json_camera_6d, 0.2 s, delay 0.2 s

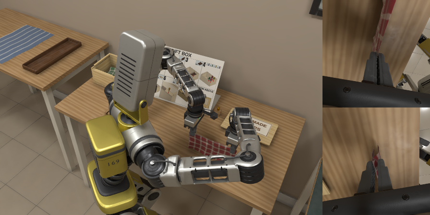R 314 184 1329, 1 74 67, -51 58 -63, 7. L 147 116 1404, 1 74 67, -51 58 -63, 2. Base. Camera 1150, 0 -74 -67
{"right": {"position": [0.314, 0.184, 1.329], "rotation": [0.859, 0.342, -0.382, -0.512, 0.582, -0.632], "gripper": 0.007}, "left": {"position": [0.147, 0.116, 1.404], "rotation": [0.857, 0.342, -0.385, -0.515, 0.579, -0.632], "gripper": 0.002}, "base": [0.000, 0.000, 0.000]}

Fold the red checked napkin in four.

{"right": {"position": [0.309, 0.196, 1.331], "rotation": [0.859, 0.344, -0.380, -0.512, 0.571, -0.642], "gripper": 0.007}, "left": {"position": [0.142, 0.129, 1.405], "rotation": [0.857, 0.345, -0.384, -0.516, 0.573, -0.637], "gripper": 0.000}, "base": [0.000, 0.000, 0.000]}
